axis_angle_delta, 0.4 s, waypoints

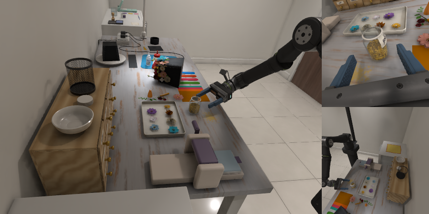R 594 291 54, -33 89 -31, 94 34 0, 84. Camera -201 647 579, 81 -15 -57, -13 -99 8

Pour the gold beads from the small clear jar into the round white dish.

position: -0.4 1.2 -0.5; gripper: 8.0
